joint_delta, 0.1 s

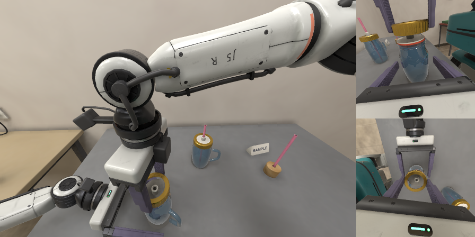R joints 126 8 -100 106 -56 78 -159, 317 27 166, 0 -1 -100, 94 -34 1, 74. L joints 57 60 -86 116 148 -40 85, 318 16 52, -16 -95 -26, -99 17 0, 120. Torso joints 323. Base. Camera 159 -11 463, 83 -11 -54, -13 -99 0

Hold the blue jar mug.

R500500500500500500500492 L500500500500500500500492 B500500500
